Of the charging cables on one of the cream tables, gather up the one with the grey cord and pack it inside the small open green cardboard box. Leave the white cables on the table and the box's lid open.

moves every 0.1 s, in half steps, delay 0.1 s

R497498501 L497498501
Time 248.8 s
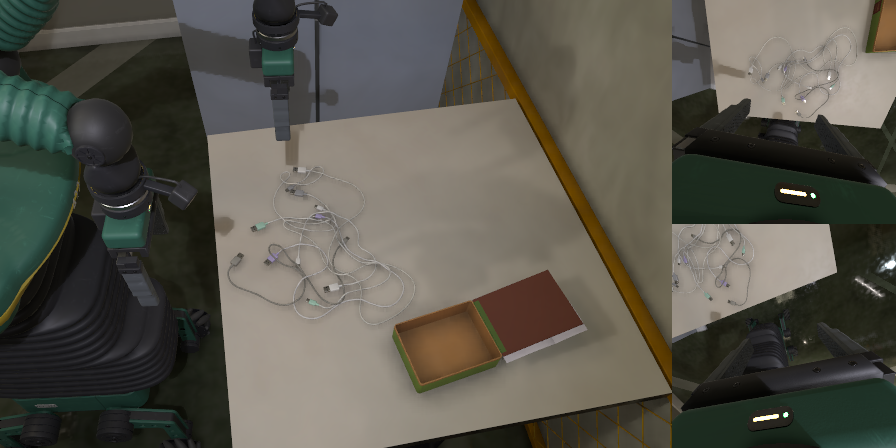C554 R437684361500600500507500400110e362593360 L479681438500600500507500400110e402616450

B503502500
B511507500
B520513500
B530520500
L505502512 B539526500
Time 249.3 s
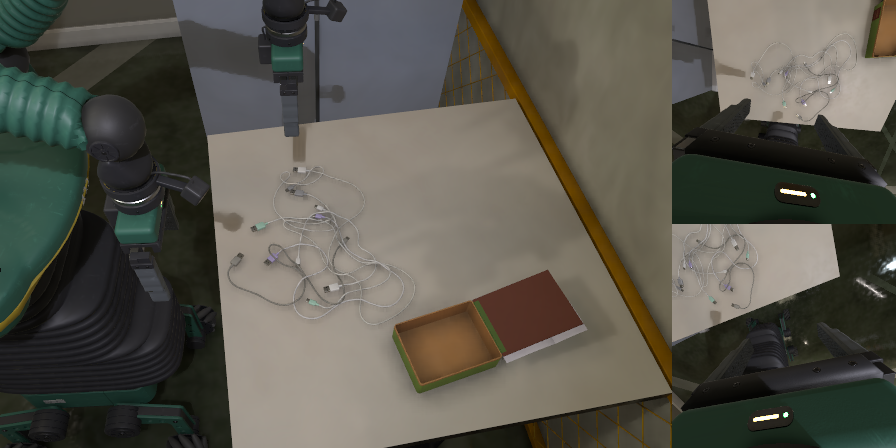C554 R445685366500600501507501400110e370593366 L487681443500600501507501400110e410617456

B545530500
R500496507 B549532500
B552533499
B553533499
B551533500
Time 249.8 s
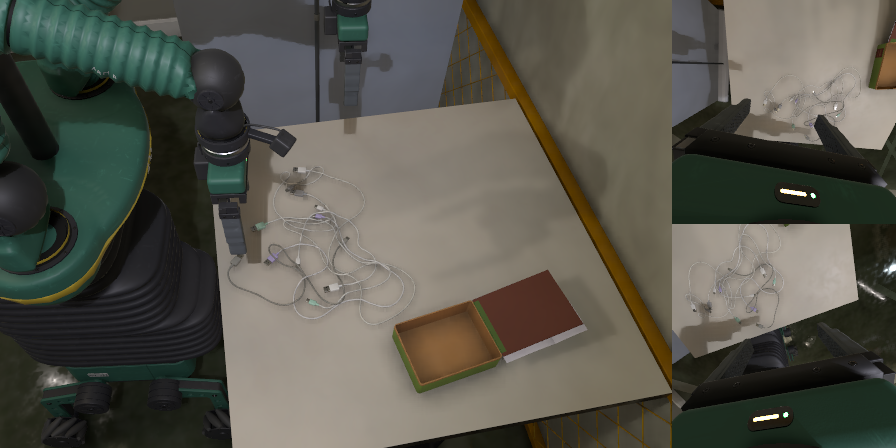C554 R471684387500600500506500400110e396593385 L514681464500600500506500400110e436616475

B547531500
B541527500
B534521500
B525516500
B515510500
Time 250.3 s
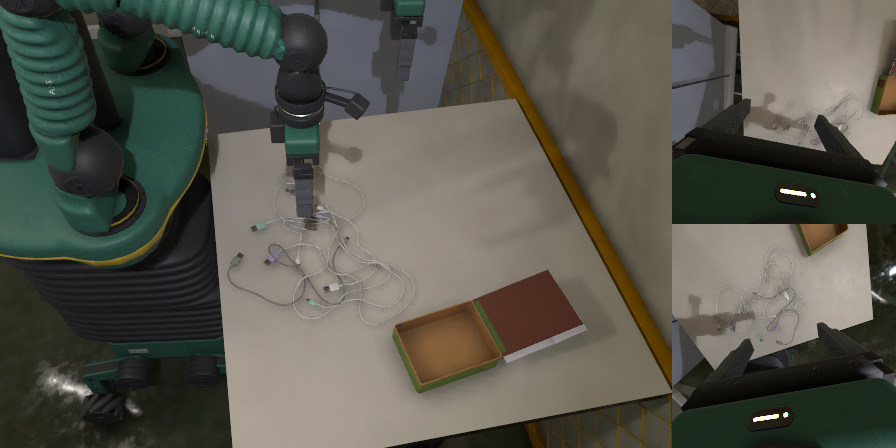C554 R492684402499600499506500400110e416593400 L534681479499600499506499400110e456616490

hold
hold
R492516493501518498487 B500500500
R496542495500538500461
R500568496500556500500
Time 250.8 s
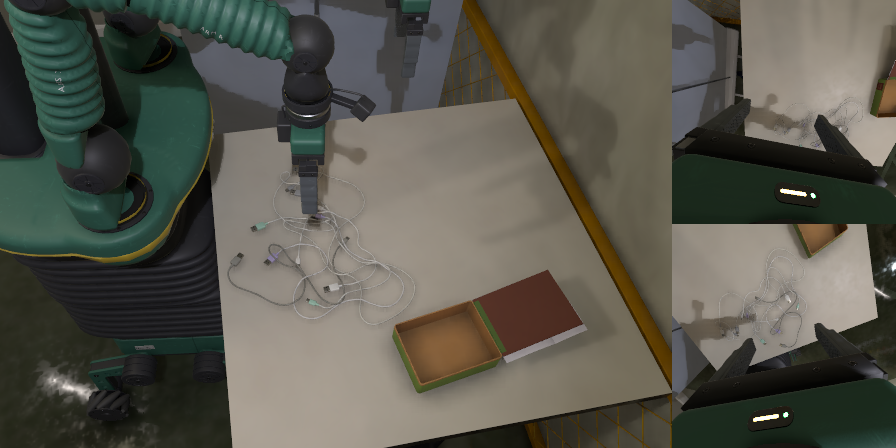C554 R492689402500600500493500400087e419594401 L535680479500600500506500400110e458616491

R499586495500570500460
R492594493501580498471
R491596492499584497474
R492598490499586497500
R495598493501586498500
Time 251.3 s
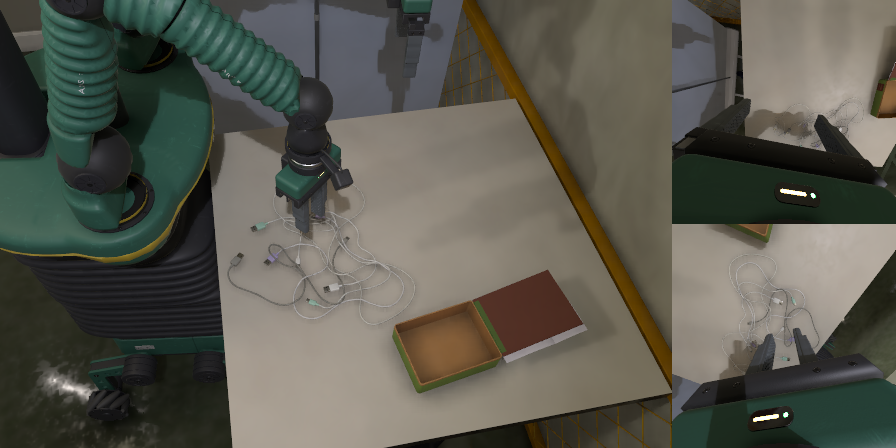C554 R492715400500600500428500430033e431596402 L535681479500600500506500400110e458616491

R496598491501584498500
R494594490498584499500
R494590490498580499500
R494582490499574497500
R495564493499556497500
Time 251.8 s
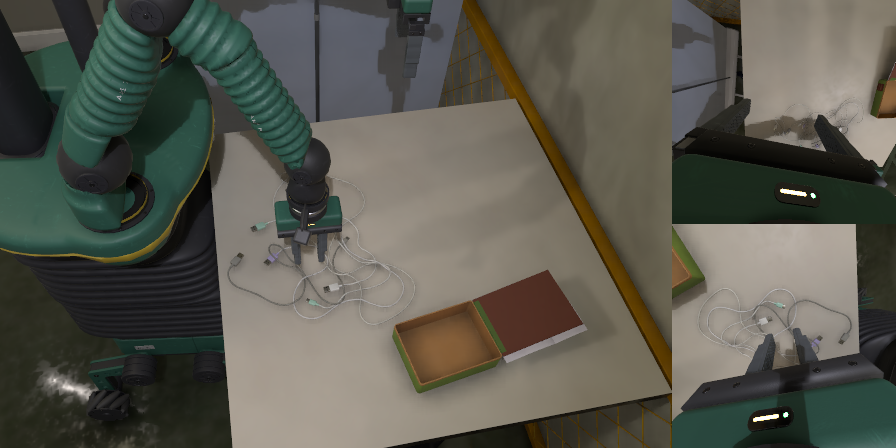C554 R491740397499600500400499498033e450605405 L535681479500600500506500400110e458616491

R497542494499538497500
R498520496499520497500
hold
R497498501500500500500
hold
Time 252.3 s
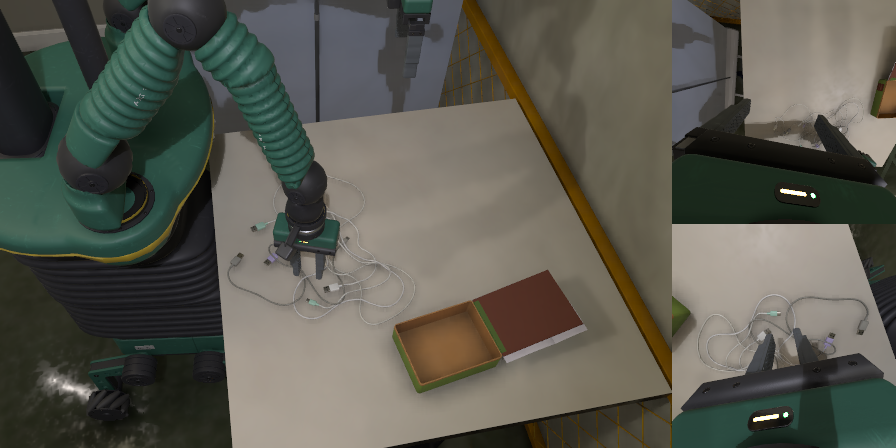C554 R490746396500600500401500516033e455608406 L535681479500600500506500400110e458616491

hold
hold
hold
R496494502
R496492502
hold
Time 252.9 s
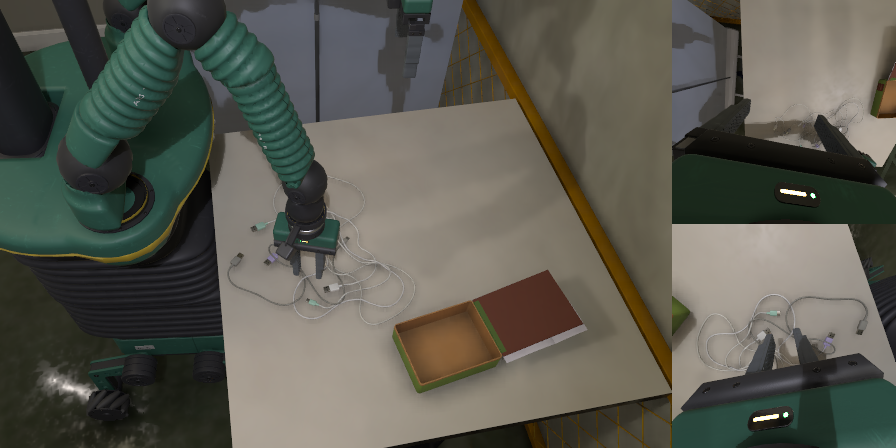C554 R490746397500600500401500516033e455608406 L535681479500600500506500400110e458616491

hold
hold
R498506499500502493500
R499514497498504487500
R500522493496504479500
R501528491495504474500
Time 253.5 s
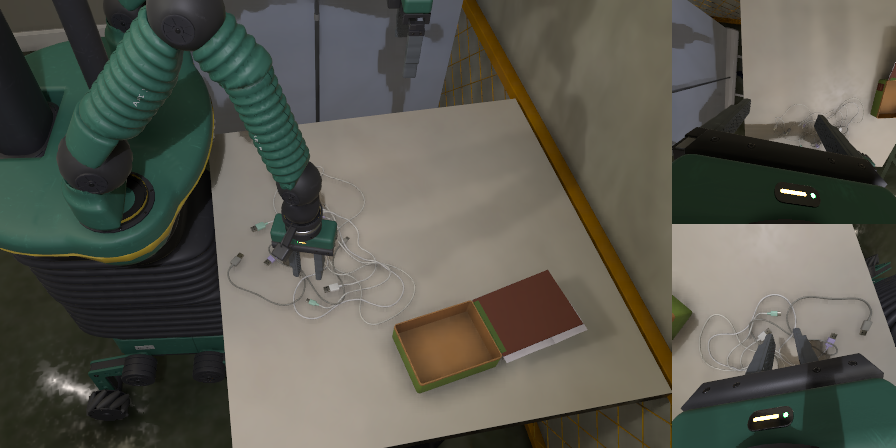C554 R491748396506600499402506518033e456609404 L535681479500600500506500400110e458616491

R499528490495506474500
R499524490496506475500
R500518493496506479500
R500510496496504486500
hold
